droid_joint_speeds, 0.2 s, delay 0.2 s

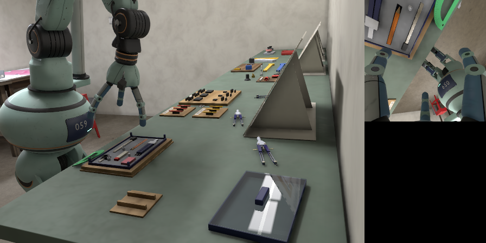R joints 20 23 115 -4 50 163, 318 -149 91, -30 0 -95, -95 2 30, 142, tips 0 -82 146, 71 41 147, -71 41 147. Torso joints 255. Base. Camera 843 -911 316, -38 88 -28, 92 37 -7

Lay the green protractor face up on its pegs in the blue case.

[0.07, -0.04, 0.04, 0.04, -0.12, -0.69, 0.07, 0.000, 0.067, 0.000, -0.050, -0.026, -0.001, 0.057, -0.031, 0.001, 0.000, 0.000, 0.000, 0.00]
